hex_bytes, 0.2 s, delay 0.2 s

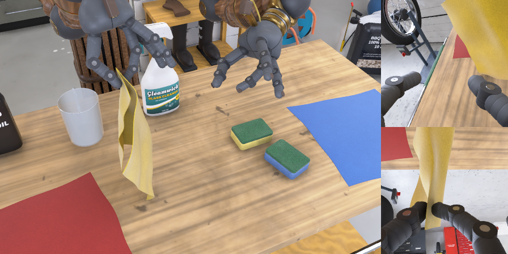R -111 393 548, 31 86 -41, 84 -5 53, 1, tips 0 -25 145, 23 77 145, 0 -7 143, -23 78 145. L 78 431 578, -58 39 -71, -60 39 70, 50, tips 0 35 145, 23 -102 129, 0 -33 146, -23 -102 129. Camera 706, 0 69 72, 100 0 0

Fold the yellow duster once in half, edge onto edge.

7B381378F7CB7B6703FFF8008008008008008008008008008008008008257ED84E8127FA83C9A2800800800800800800800800800800800800
